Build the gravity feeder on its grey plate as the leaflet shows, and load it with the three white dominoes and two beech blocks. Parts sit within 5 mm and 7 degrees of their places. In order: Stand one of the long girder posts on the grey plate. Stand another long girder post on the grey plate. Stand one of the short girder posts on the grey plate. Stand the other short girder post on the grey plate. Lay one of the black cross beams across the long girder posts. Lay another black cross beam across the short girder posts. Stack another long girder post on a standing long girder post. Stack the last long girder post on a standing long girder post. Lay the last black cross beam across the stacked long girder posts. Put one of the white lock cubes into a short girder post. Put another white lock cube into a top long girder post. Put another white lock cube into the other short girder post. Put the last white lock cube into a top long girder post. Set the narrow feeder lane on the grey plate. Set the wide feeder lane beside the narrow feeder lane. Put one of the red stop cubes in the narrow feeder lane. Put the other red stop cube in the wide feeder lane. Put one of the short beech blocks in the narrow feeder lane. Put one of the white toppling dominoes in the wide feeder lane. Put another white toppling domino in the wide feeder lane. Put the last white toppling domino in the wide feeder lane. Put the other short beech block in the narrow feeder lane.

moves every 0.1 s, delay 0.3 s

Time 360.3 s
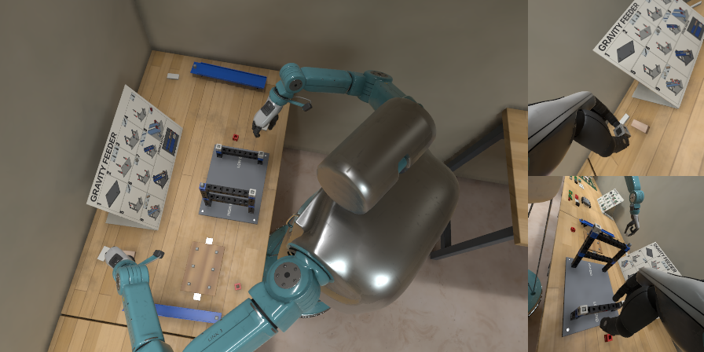C569 R510772397500600500420500440022t515522625i515573625m506543574e597739421 L408782289500600499583500444007t515469624i516439625m506455563e462703220

L524479522500514499500
L523479524500515499500t502492498m500500499
L523479524500515500500
L523480523500514500500e495495505
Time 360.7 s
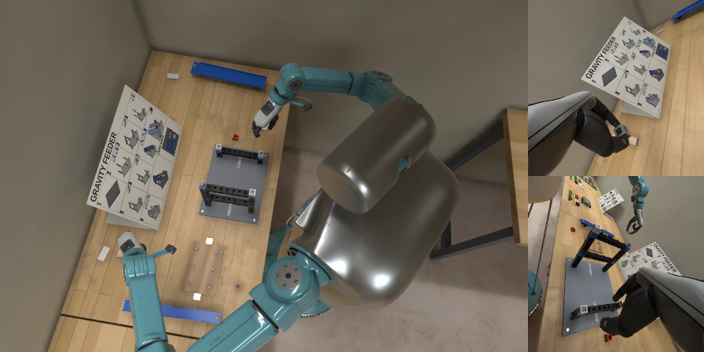C569 R510772397500600500420500440022t515522625i515573625m506543574e597739421 L418774297500600499570500428007t515469624i516439625m506455563e463700218

L523479523501514499500
L523478524501515499500
L523479524500515499500
L522482524500514500500
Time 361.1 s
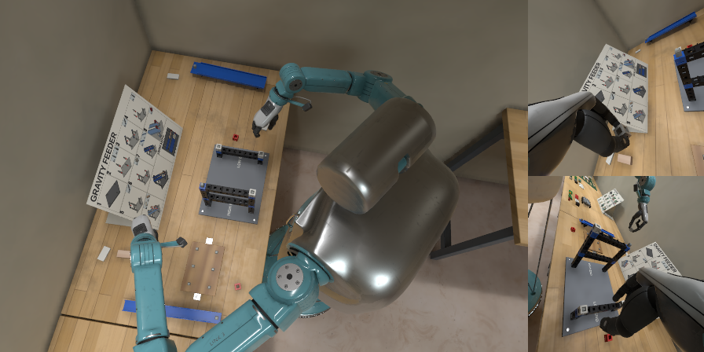C569 R510772397500600500420500440022t515522625i515573625m506543574e597739421 L428765307499600499553500415007t516469624i516439625m506455563e462699219

L520489523500513500500
L517496522500512500500
L516500522500512499500
L516500523500512499500
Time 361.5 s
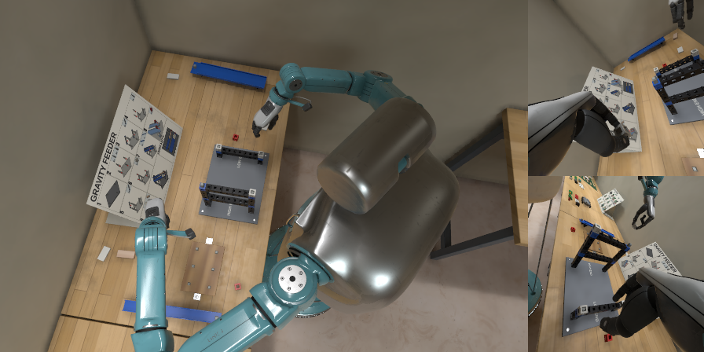C569 R510772397500600500420500440022t515522625i515573625m506543574e597739421 L438756316500600500534500406007t516469624i516439625m506455562e459698223

L517500524500512500500
L518500523500512500500e489501520
L518501522501512500500
L517500523501512500500
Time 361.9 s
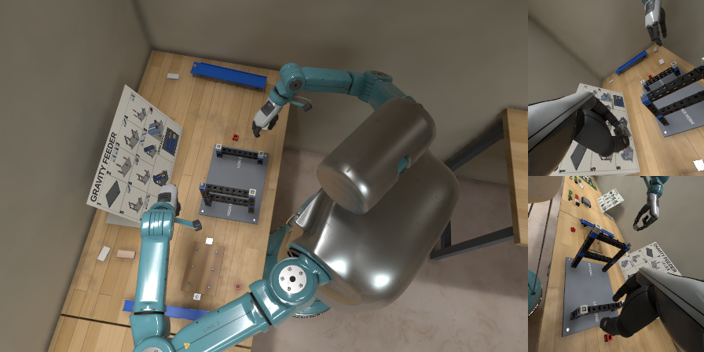C569 R510772397500600500420500440022t515522625i515573625m506543574e597739421 L446755325500600499516499401007t516469624i516439625m506455562e455700231

L517500523500512500500
L518499523500512500500
L515501520500510500500
L509505514500506500500
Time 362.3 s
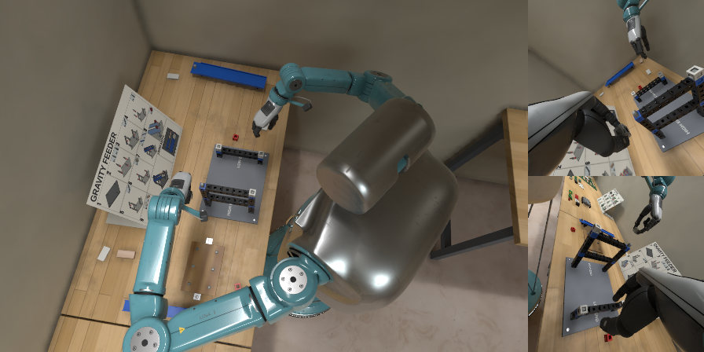C569 R510772397500600500420500440022t515522625i515573625m506543574e597739421 L454755335500600500499500400007t516469624i516439625m506455562e451701239

L504508508
L503510505
L502510504
L502510505
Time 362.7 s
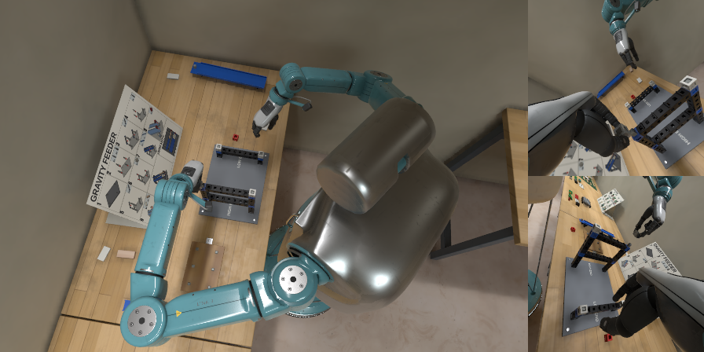C569 R510772397500600500420500440022t515522625i515573625m506543574e597739421 L460756343500600500485499401007t516469624i516439625m506455562e449702248

L502508505
L501506503
L501503501
hold
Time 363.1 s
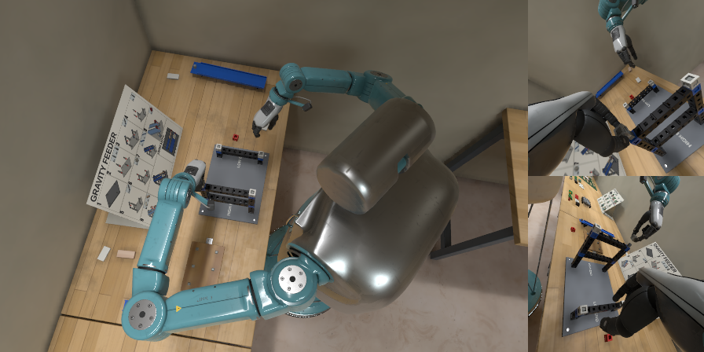C569 R510772397500600500420500440022t515522625i515573625m506543574e597739421 L461760345500600500485500401007t516469624i516439625m506455562e448704251

hold
hold
L499501501501501500500
L498501501502502499500
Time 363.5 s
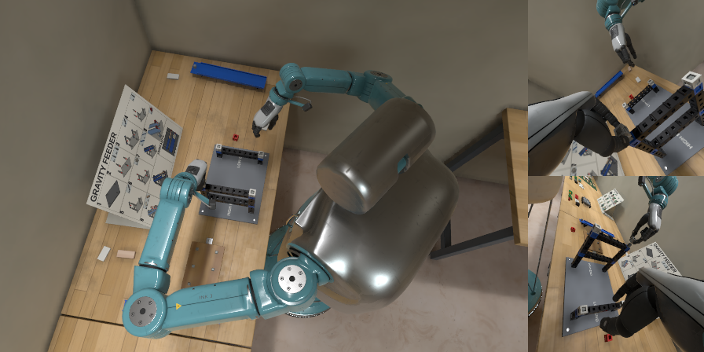C569 R510772397500600500420500440022t515522625i515573625m506543574e597739421 L461762346500600500485500401007t516469624i516439625m506455562e448705252

L497502501502503499500
L497501501502502499500
L498501501
L499500500500501500500
hold
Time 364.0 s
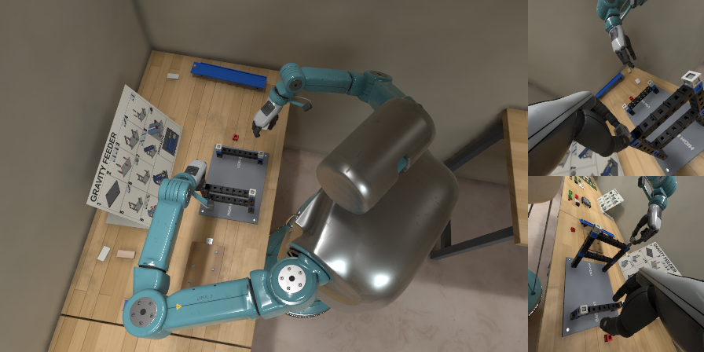C569 R510772397500600500420500440022t515522625i515573625m506543574e597739421 L461762346501600502482502402007t516469624i516439625m506455562e448706251

L500500500500500500500
Lt500492498
L500501499
L501503499
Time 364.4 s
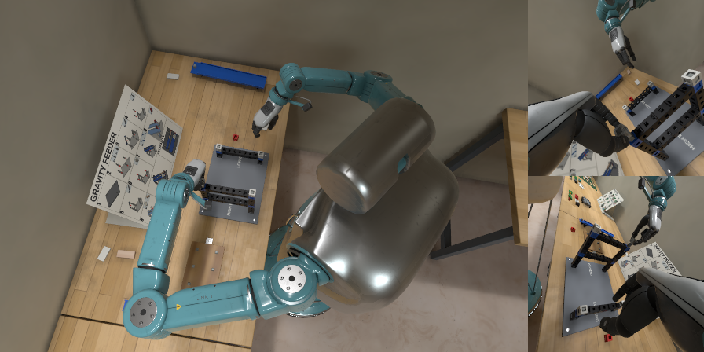C569 R510772397500600500420500440022t515522625i515573625m506543574e597739421 L460762346501600503481503402007t516469624i516439625m506455562e448706251

L501504499
L501504500
L500504500
L499505500e500498501
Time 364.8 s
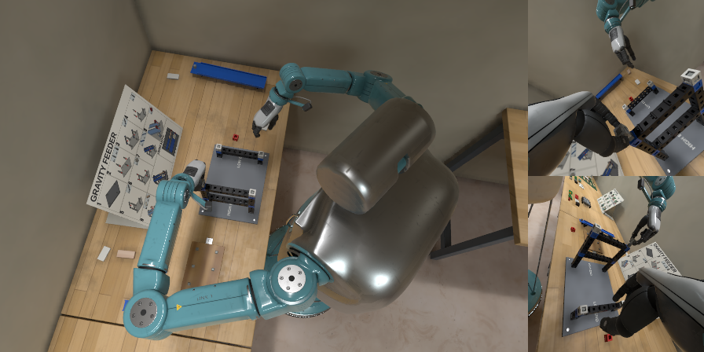C569 R510772397500600500420500440022t515522625i515573625m506543574e597739421 L460763346501600503481503402007t516469624i516439625m506455562e448706251

L499505500
L500505500
L501507500
L500506500
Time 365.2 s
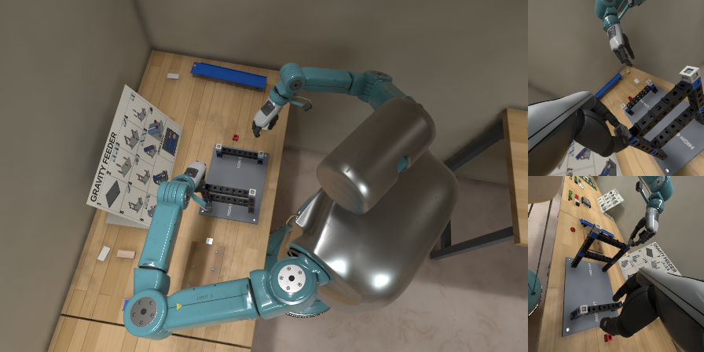C569 R510772397500600500420500440022t515522625i515573625m506543574e597739421 L460765346501600503481503402007t516469624i516439625m506455562e449706251

L500505500
L500504500
L500503500
hold
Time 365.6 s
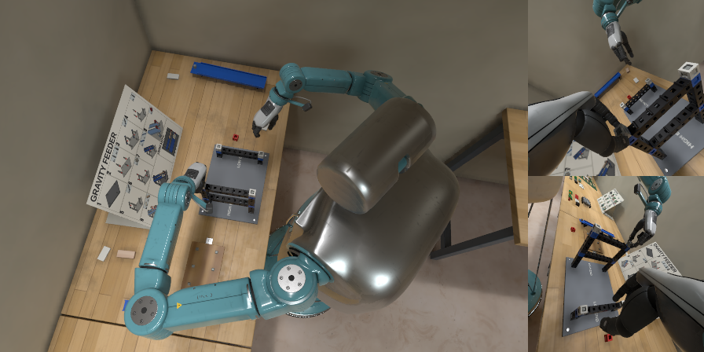C569 R510772397500600500420500440022t515522625i515573625m506543574e597739421 L460767346501600503481503402007t516469624i516439625m506455562e449707251

hold
Lt500496499i500503499
Lt500499500i500500501
Lt500501500i500499500
Lt500502500i500499500
L500501500t500503500i500499499
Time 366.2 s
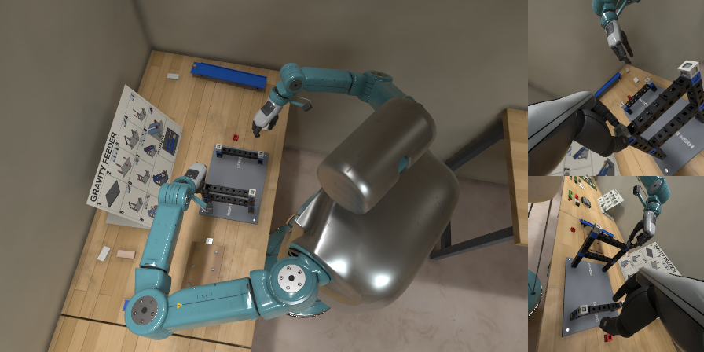C569 R510772397500600500420500440022t515522625i515573625m506543574e597739421 L460768346501600503481503402007t516469624i516438625m506455562e449707251

Lt500503500i500498500
Lt500508500i500492500m500501504
hold
Lm500501508
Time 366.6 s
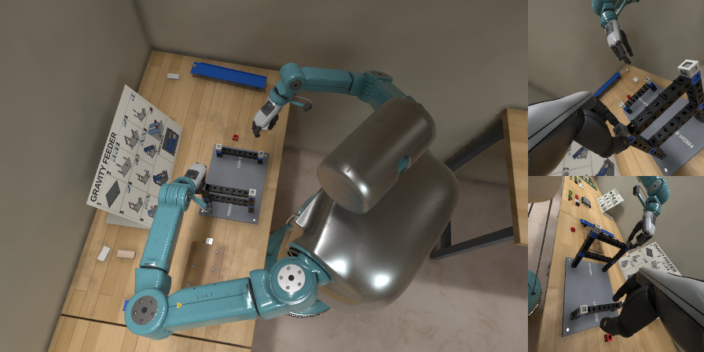C569 R510772397500600500420500440022t515522625i515573625m506543574e597739421 L460768346501600503481503402011t516471624i516436625m506455562e449708251

Lm500501507
Lm500500506
Lm500500502
L500498500m500500502
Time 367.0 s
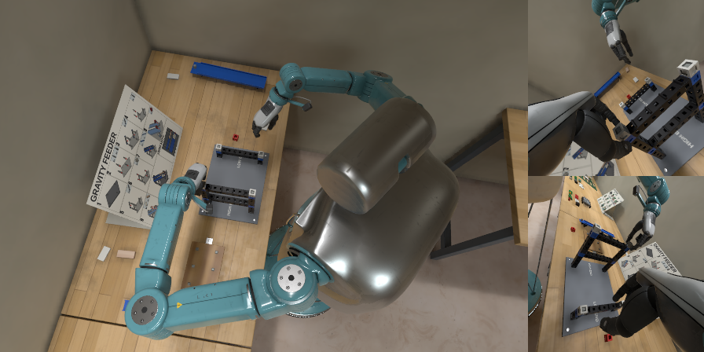C569 R510772397500600500420500440022t515522625i515573625m506543574e597739421 L460769346501600503481503402021t516478624i516429625m506456567e449708251

L500496500499499500500
L500492500
L500489500499499500500
L500488500499499500500t499500500
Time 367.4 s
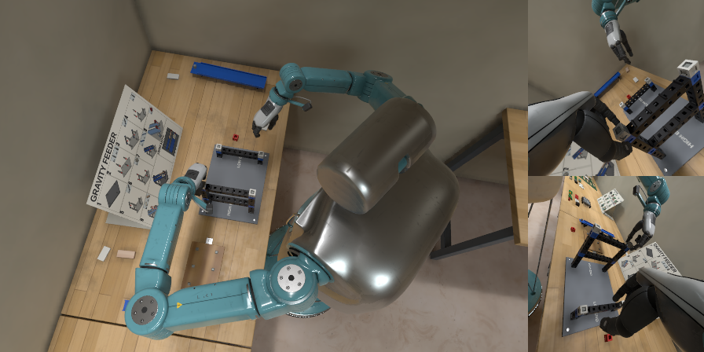C569 R510772397500600500420500440022t515522625i515573625m506543574e597739421 L460768346501600503481503402022t516479624i516428626m506457573e449708251

L501488500498498500500
L501489501
L500491502499499501500
L500494502
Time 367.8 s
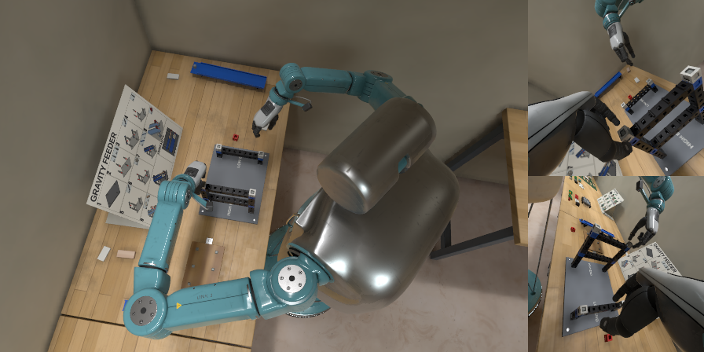C569 R510772397500600500420500440022t515522625i515573625m506543574e597739421 L460764346501600501483501402022t515479624i516428626m506457574e448706251

hold
hold
hold
L496500491500499500500t500501500i499499500
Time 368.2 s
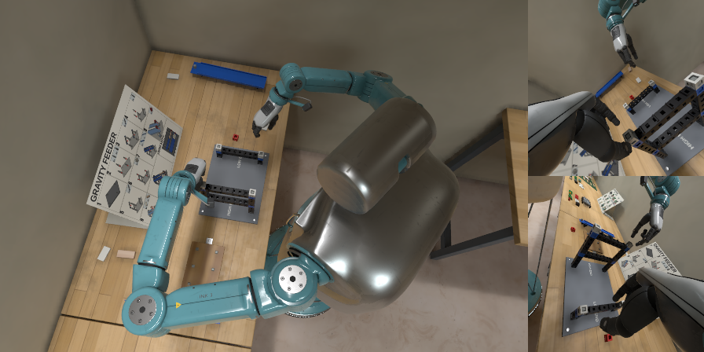C569 R510772397500600500420500440022t515522625i515573625m506543574e597739421 L461761346500600499485499401022t515479624i516428626m506457574e448704252

L493498481500498500500t500502500i499497500
L489496470500497500500
L487494462500497500500t500502500i500498500
L485493456500497500500t500502500i500498500
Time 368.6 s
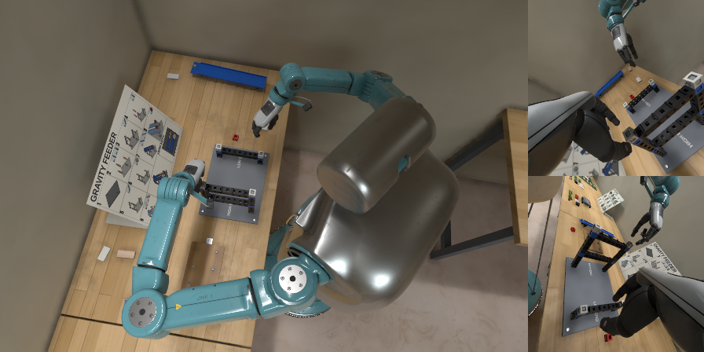C569 R510772397500600500420500440022t515522625i515573625m506543574e597739421 L460760344500600499486499401022t515479624i515427626m506457574e448704251

L486494454500497500500t500502500
L490502452499496499500t500503500i500498500
L494511450499496499500i500498500
L496516448500496500500t500503500i500497500
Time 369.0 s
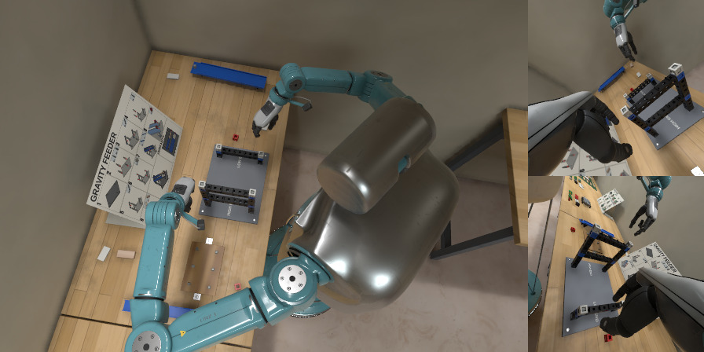C569 R510772397500600500420500440022t515522625i515573625m506543574e597739421 L453758328500600500490500401026t515482624i515424626m506457574e453701236

L498516448500497500500i500498500
L498517448499497500500t500503500i500497500
L496518449499496500500t501502500
L496517449500496500500t501503500i500497500
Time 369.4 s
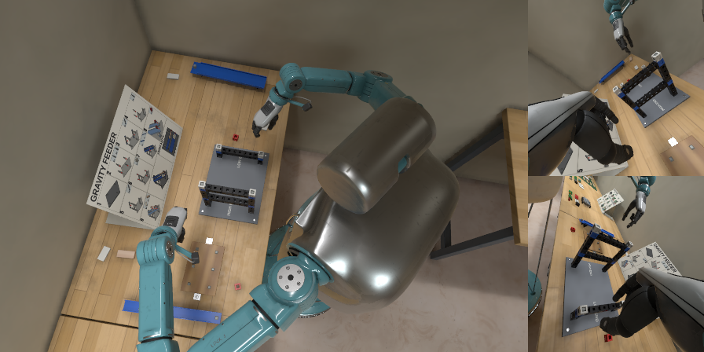C569 R510772397500600500420500440022t515522625i515573625m506543574e597739421 L450762307500600500496500400030t514485624i515422626m506457574e463698218

L496515448500496500500e530491479
L497515448499496500500t500503500i500497500
L498516450499497500500
L501516455500497500500t500503500i500497500
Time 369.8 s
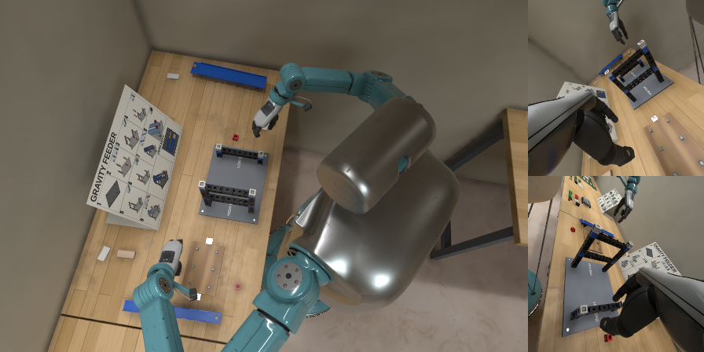C569 R510772397500600500420500440022t515522625i515573625m506543574e597739421 L448769286500600500501500400035t515487624i515419626m506457574e476693206

L503516460500498500500
L506516462499498500500t500502500
L509517463499498500500t500502500i500498500
L510516463500498500500
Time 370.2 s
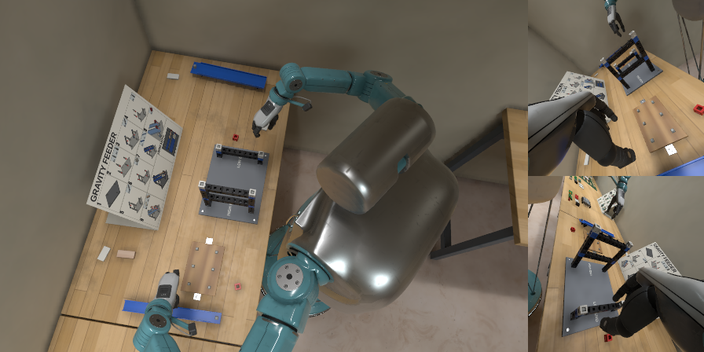C569 R510772397500600500420500440022t515522625i515573625m506543574e597739421 L447776266500600500506500400039t515490624i515416626m506457574e486690199

L509515464500498500500t500502500i500498500
L509516464
L510518464499498500500t500502500i500499500
L510518464
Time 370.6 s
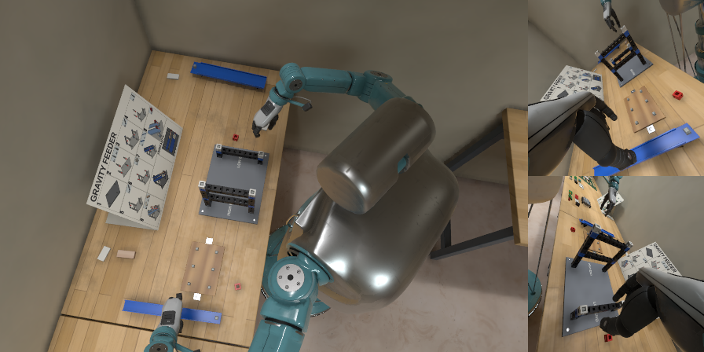C569 R510772397500600500420500440022t515522625i515573625m506543574e597739421 L450782250500600500509500400042t515492624i515414626m506457574e494689196

L510518465500498500500t500502500i500498500
L509518464500498500500
L509516464500498500500
L508513470
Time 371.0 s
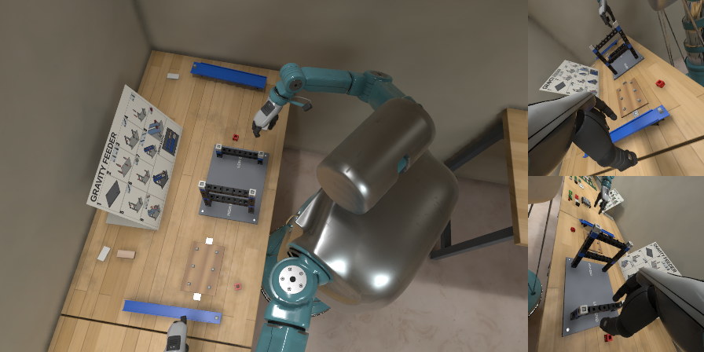C569 R510772397500600500420500440022t515522625i515573625m506543574e597739421 L453790235500600499511499401045t515494624i515413626m506457574e500692193

L507510480499499499500
L504505490
hold
L500500500
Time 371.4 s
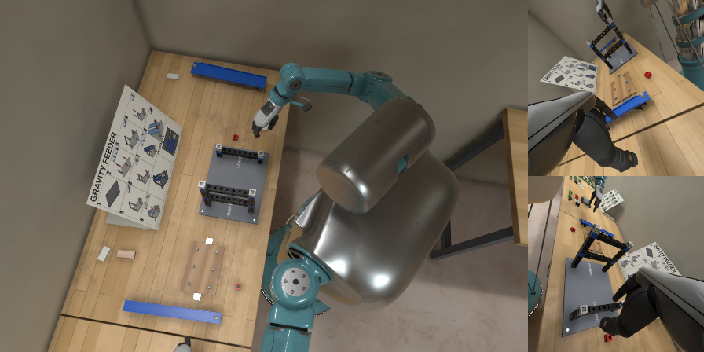C569 R510772397500600500420500440022t515522625i515573625m506543574e597739421 L456796221500600500514500401046t515495624i515411626m506457574e505697192

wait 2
B500500495
B500500482
B500500464
B500500449
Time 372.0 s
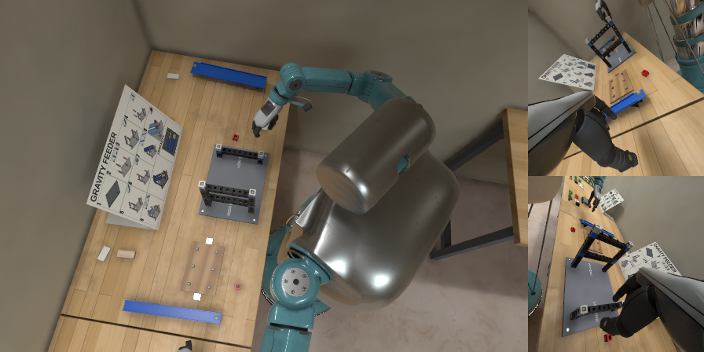C569 R510772397500600500420500440022t515522625i515573625m506543574e597739421 L457797220501600499514499401046t515495624i515411626m506457574e505697192

B501499441
B501499442
B500500449
B500500463
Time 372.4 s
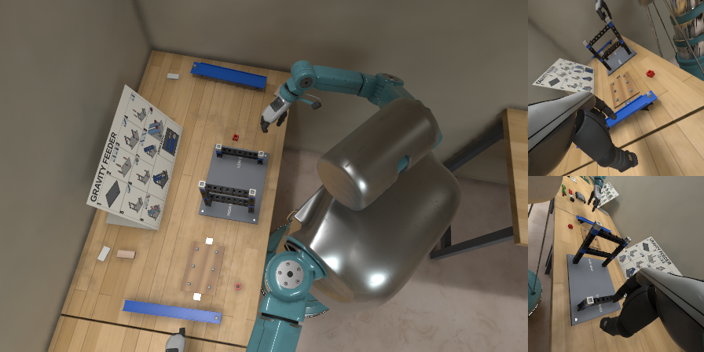C569 R519772402500600500414500448022t515522625i515573625m506543574e608739417 L449797231501600499505499400046t515495624i515411626m506457574e495697199

B500500481
hold
hold
hold
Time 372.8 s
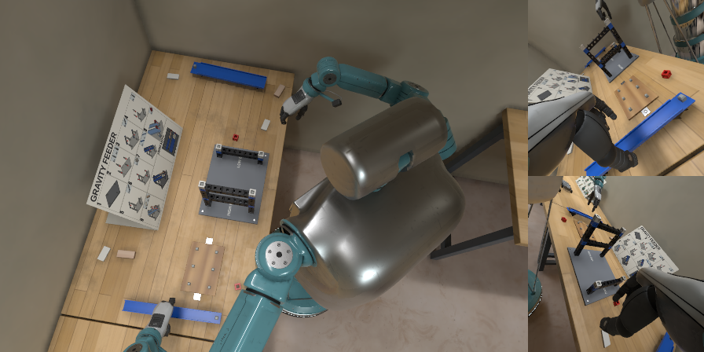C569 R534772409500600500407500462022t515522625i515573625m506543574e625739410 L439797251501600499489499401046t515495624i515411626m506457574e479697212

hold
hold
hold
Lt500503500i501496500m500500507
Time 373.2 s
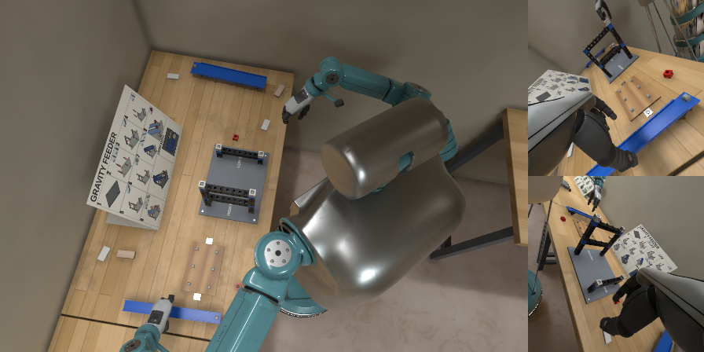C569 R535772409500600500407500463022t515522625i515573625m506543574e625739410 L439797251501600499488499401046t515495624i515411626m506457574e478697212

Lt500509500i503491500m499492527
Lt500513499i505486499m498466545
Lt500513499i505491500m499444541
Lt500509499i502494499m499452521
Li502497499m499470504
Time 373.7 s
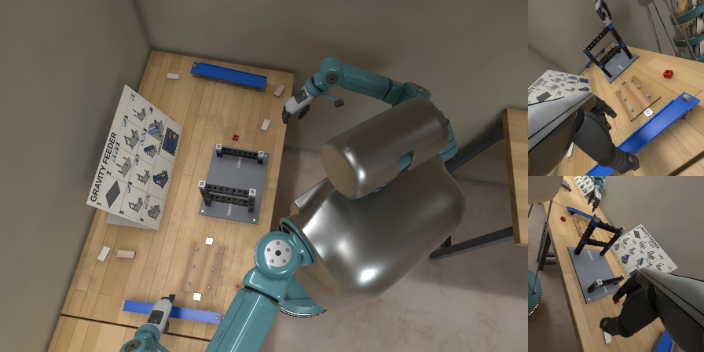C569 R535772409500600500407500463022t515522625i515573625m506543574e625739410 L439797251501600499488499401057t515501624i517404626m505454594e478697212

Lm500486499
Lm500493500
hold
Li500498499
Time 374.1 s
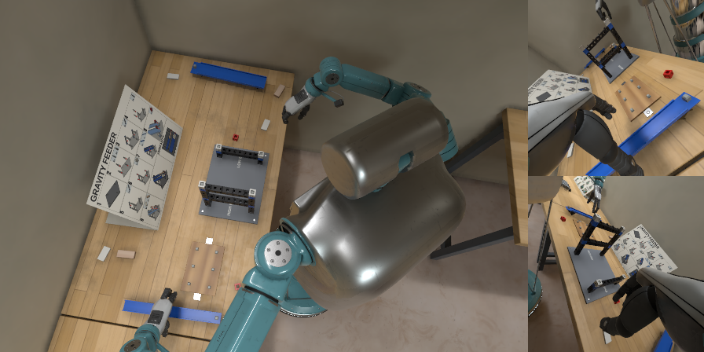C569 R535772409500600500407500463022t515522625i515573625m506543574e625739410 L439797251501600499488499401096t515512623i521396625m504398625e478697212

hold
hold
hold
hold
hold
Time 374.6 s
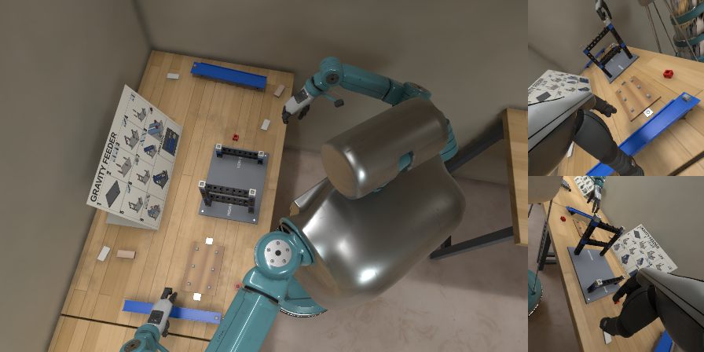C569 R535772409500600500407500463022t515522625i515573625m506543574e625739410 L439797251501600499488499401096t515512623i521398625m504394625e478697212

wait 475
L500503500t500497501i500499500m500503500
L499507500t500493502m500501500
L498511501t500489503i500502501m500502501
L498514501t500493501i500503500m500504500
L498516501501501501500t500491500i500508500m500510500
L498514501t500493499i500506499m500510499e506521500
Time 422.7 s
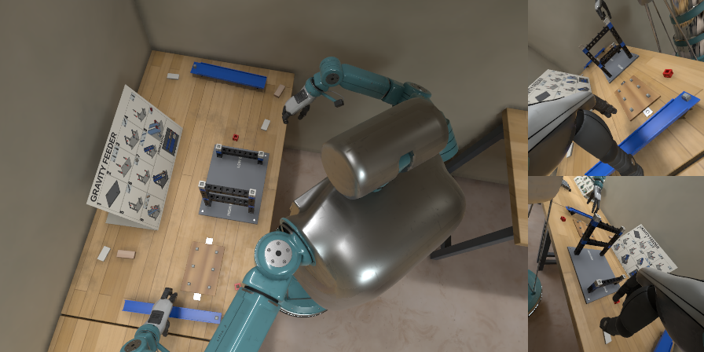C569 R535772409500600500407500463022t515522625i515573625m506543574e625739410 L439798252501600499488499401096t515509624i521398626m504395625e478698213

L497510500502502501500t499493499i500505499m500511500e526540496
L499513500501500501500t499492499i500507499m500512500e539559499
L502517500499499500500t500492500i500509500m500512500e528548505
L502515501t500496500i500509500m500505500
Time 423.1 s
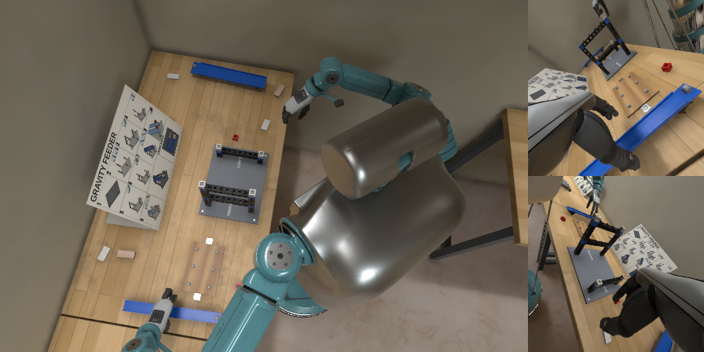C569 R535772409500600500407500463022t515522625i515573625m506543574e625739410 L438804252500600500488500401077t516498625i521407626m504404625e477704214

L500512501t500496500i500504500m500505500
L499511500500500500500i500504500
L499508500t500501500i500500499m500501500e501510504
L500505500t500496500i500504500m500502500
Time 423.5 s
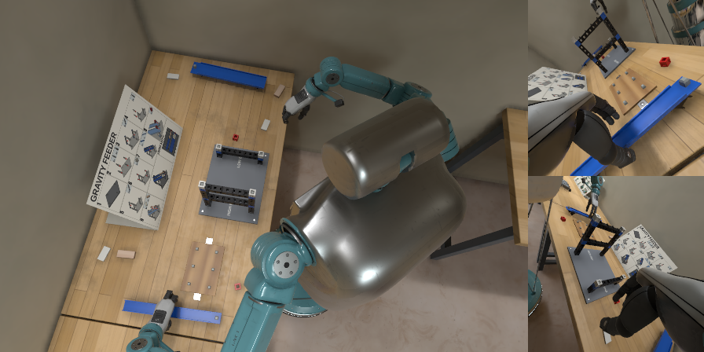C569 R535772409500600500407500463022t515522625i515573625m506543574e625738410 L438810252500600500487500401058t515489625i521417626m504417625e488722214

Lt500499500i500501500m500501500
L500501500t500497500i500502500m500502500
Lt500499500i501500500m499500500
Lt500500499i500499500m499500500
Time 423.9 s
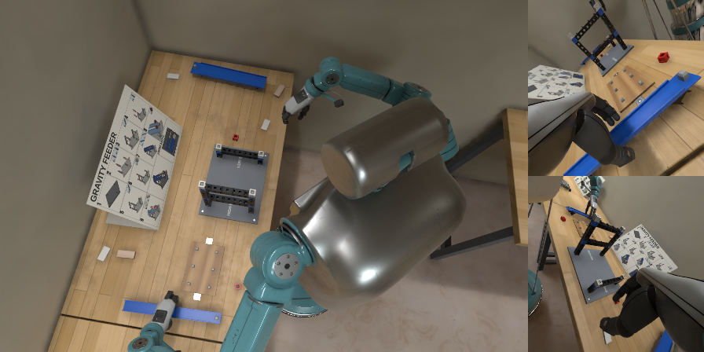C569 R535772409500600500407500463022t515522625i515573625m506543574e625739410 L438813252500600500487500401053t515488625i521420625m504420625e488726216

Lt500501500i500499500
Lt500499500i500501500m500501500
L501501500e503505501
L501502500m501501500
L500503500t500494500i500504500m501502500
Lt500498500i500502500m500501500
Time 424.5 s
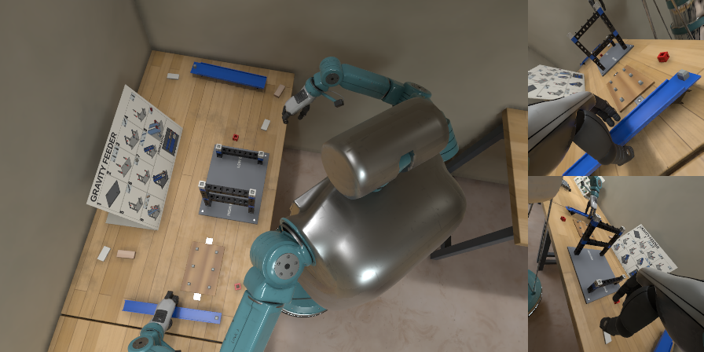C569 R535772409500600500407500463022t515522625i515573625m506543574e625739410 L438814252500600500487500401050t515486624i521421626m503421625e488726216

L500502500t500495499i500504499m500503499
Lt500502500i500499500m500501500
Lt500497500i500505500m500505500
Lt500497500
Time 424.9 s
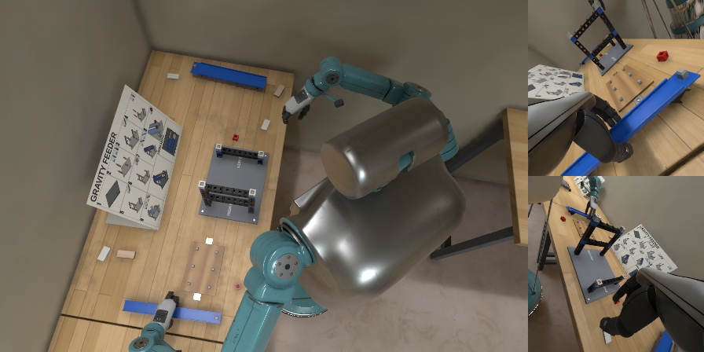C569 R535772409500600500407500463022t515522625i515573625m506543574e625739410 L438814252500600500487500401043t515482624i521424626m504423625e488727216

Lt500496500i500505500m500505500
Lt500496500i500505500m500505500
Li500505500m500505500
Lt500501500i499500500m500505500
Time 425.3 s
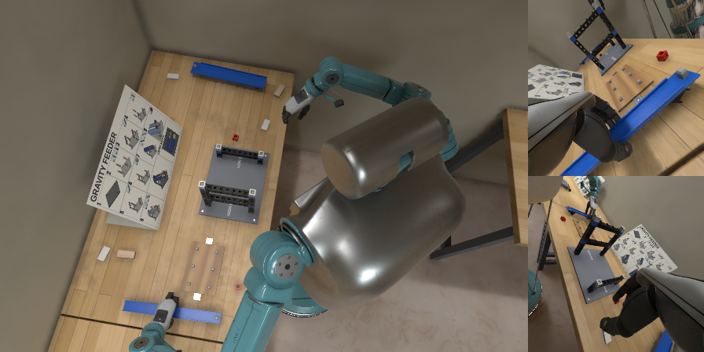C569 R535772409500600500407500463022t515522625i515573625m506543574e625739410 L438815252500600500487500401037t515479624i521428625m504427625e488728216

Lt500497500i500501500m500500499
Lt500492499i500504499m500500499
Lt501488498i500507498m500501499
Lt501490498m500503499
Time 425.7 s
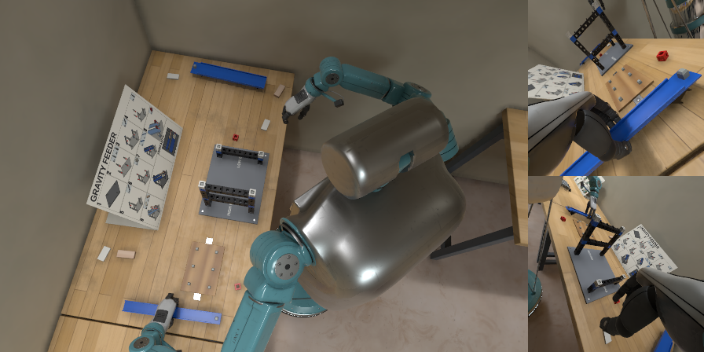C569 R535772409500600500407500463022t515522625i515573625m506543574e625739410 L438815252500600500487500401032t515479624i521431626m504432626e488727216

Lt501490498i500508498m500505499
L500499500
L500498500
L500496500m500503499
L500493500
L500492500
